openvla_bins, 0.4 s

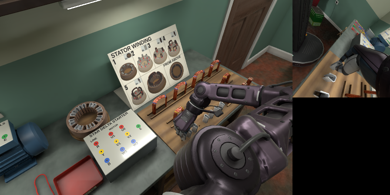R 150 150 682, 4 68 73, -78 48 -40, 2, tips 13 28 104, 13 48 105, 6 37 56, -8 33 51, -18 34 45. Base. Camera 674, -4 -67 -74

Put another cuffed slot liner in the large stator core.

106 92 103 129 137 136 1 128 128 128 128 128 128 128 128 128 128 129 127 128 128 128 128 128 128
